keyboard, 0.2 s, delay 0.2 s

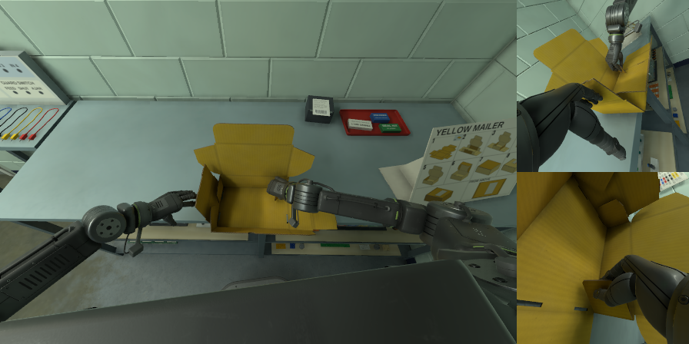R 73 620 320, 21 91 36, -89 2 46, 0, tips 14 33 104, 18 43 106, 2 41 104, -10 39 101, -23 40 92. L -215 554 220, 23 96 18, -75 29 -59, 81, tips 13 10 103, 17 -88 105, 4 -90 105, -11 -90 102, -24 -88 86. Base. Head -7 56. Camera 1458, 0 83 55, 100 0 0

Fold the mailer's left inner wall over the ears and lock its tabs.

R> middle 0 -1 -1 L> index 1 -1 -1
